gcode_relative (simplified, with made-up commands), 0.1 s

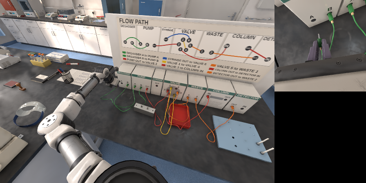R 921 58 92, 41 -28 -87, -56 -83 0, 11. Base. Head -8 44. Camera 251 -11 660, 71 -10 -69, -14 -99 0

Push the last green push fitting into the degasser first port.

G91 G1 X8.6 Y-4.6 Z-7.2 A-0.1 B0.1 C1.6 S0.0
